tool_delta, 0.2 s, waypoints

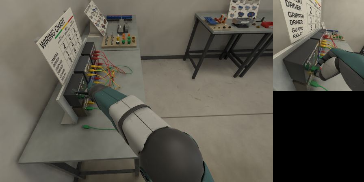R -274 532 431, -60 80 1, 4 1 100, 1, tips 14 36 124, 16 59 125, 7 45 63. Base. Head 53 49. Camera 698, 0 75 66, 100 0 0

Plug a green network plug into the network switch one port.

R504498502500500500499t508535482i508464479m500500501 B500500500
